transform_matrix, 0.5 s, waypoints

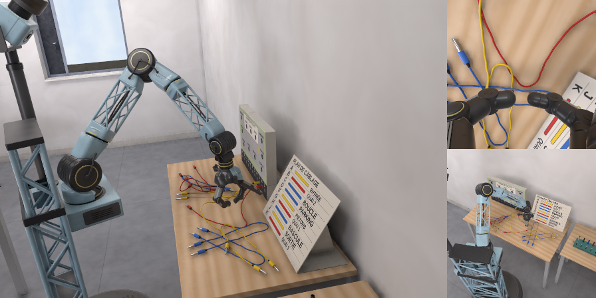R 587 -280 108, 8 -1 -100, 100 1 8, 16, tips 0 -20 158, 30 124 158, 0 19 160, -30 125 157. Base. Camera -82 -1439 888, 45 81 -37, 86 -51 -7
matrix: -0.012 0.997 0.081 0.587 1.000 0.013 -0.011 -0.280 -0.012 0.081 -0.997 0.108; gripper: 0.016; thumb: 0.000 -0.020 0.158; index: 0.030 0.124 0.158; middle: 0.000 0.019 0.160; ring: -0.030 0.125 0.157
base: 0.000 0.000 0.000

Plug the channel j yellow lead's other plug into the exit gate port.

matrix: 0.504 0.840 0.203 0.496 0.852 -0.522 0.045 -0.380 0.144 0.150 -0.978 0.091; index: 0.030 0.125 0.157
